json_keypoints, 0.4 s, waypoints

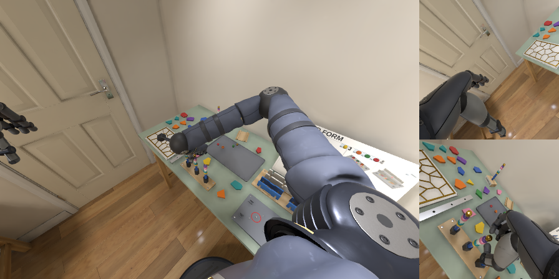R 520 -203 148, 0 0 -100, 58 -82 0, 12, tips 18 27 106, 18 66 108, 7 44 68, -10 41 60, -22 41 54. L 548 217 439, 0 0 -100, -100 0 0, 96, tips 15 12 123, 21 -106 124, 4 -106 125, -13 -107 122, -28 -104 102. Base. Head -31 44. Camera 120 -42 668, 62 -37 -69, -51 -86 0
{"right": {"points": [519.9, -202.8, 267.7, 510.5, -189.6, 147.7, 529.2, -215.9, 147.7], "thumb": [17.6, 27.3, 106.3], "index": [17.5, 65.6, 107.8], "middle": [6.7, 43.5, 68.4], "ring": [-10.1, 41.2, 60.1], "little": [-21.8, 40.9, 54.1]}, "left": {"points": [548.2, 217.1, 558.9, 490.0, 217.0, 438.9, 606.0, 217.1, 438.8], "thumb": [15.1, 12.0, 123.1], "index": [21.1, -105.7, 124.2], "middle": [4.0, -106.2, 125.3], "ring": [-12.6, -106.9, 121.5], "little": [-28.1, -104.4, 102.2]}, "base": [0.0, 0.0, 0.000], "head": [-0.538, 0.759]}

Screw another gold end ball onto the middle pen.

{"right": {"points": [522.5, -204.9, 267.4, 506.1, -202.3, 147.5, 538.2, -206.3, 147.4], "thumb": [17.6, 27.7, 106.6], "index": [17.4, 66.1, 107.8], "middle": [5.7, 43.8, 74.2], "ring": [-10.2, 41.2, 62.9], "little": [-21.8, 40.4, 57.0]}, "left": {"points": [548.9, 216.8, 558.7, 490.7, 216.7, 438.8, 606.7, 216.8, 438.7]}, "head": [-0.535, 0.760]}
